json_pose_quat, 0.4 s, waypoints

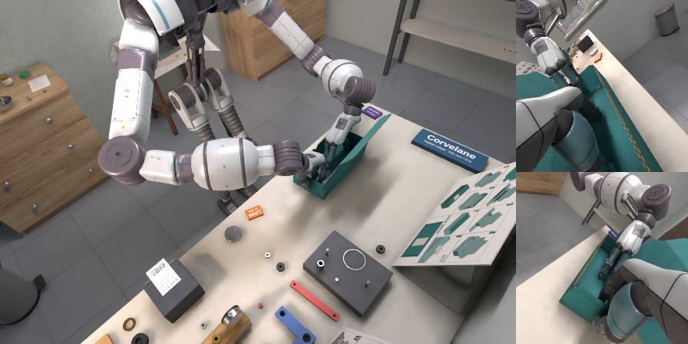R 669 -134 52, 14 0 -99, -1 100 0, 18, tips 22 40 152, 30 77 154, 6 79 154. L 656 46 22, 15 0 -99, -3 100 0, 103, tips 21 1 155, 30 -123 156, 6 -122 154. Base. Camera 1032 -675 907, -49 41 -77, 73 68 -10
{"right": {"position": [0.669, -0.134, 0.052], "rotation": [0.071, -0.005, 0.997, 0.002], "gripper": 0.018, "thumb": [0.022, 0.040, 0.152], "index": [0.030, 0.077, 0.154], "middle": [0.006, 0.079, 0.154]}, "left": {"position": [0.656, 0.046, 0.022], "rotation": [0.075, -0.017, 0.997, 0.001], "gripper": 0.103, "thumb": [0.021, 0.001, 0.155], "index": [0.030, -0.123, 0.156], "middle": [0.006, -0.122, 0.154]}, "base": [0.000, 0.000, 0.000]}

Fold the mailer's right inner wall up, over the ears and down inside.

{"right": {"position": [0.668, -0.135, 0.050], "rotation": [0.070, -0.005, 0.998, 0.002], "gripper": 0.000, "thumb": [0.023, 0.049, 0.150], "index": [0.030, 0.067, 0.152], "middle": [0.006, 0.074, 0.153]}, "left": {"position": [0.653, 0.050, 0.004], "rotation": [0.070, -0.013, 0.997, -0.001], "gripper": 0.109, "thumb": [0.022, 0.006, 0.153], "index": [0.030, -0.124, 0.155], "middle": [0.006, -0.123, 0.154]}}
